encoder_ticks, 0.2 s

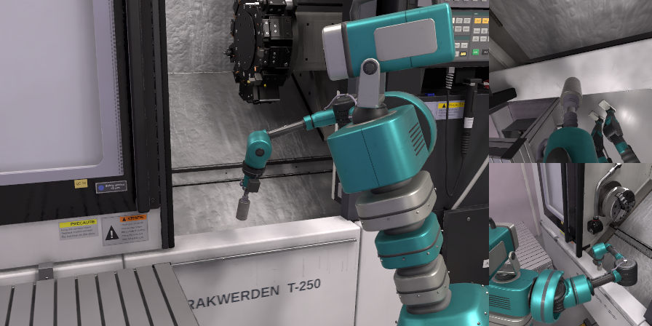R joints 113 62 -111 86 -101 58 72, 495 -329 119, 29 -8 -95, -66 -74 -14, 0. Torso joints 430. Camera -161 1020 641, 42 -87 -26, -90 -44 1
3339,2749,790,3022,903,2706,2870,0,430

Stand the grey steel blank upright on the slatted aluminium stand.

3354,2715,794,3078,870,2711,2948,0,430
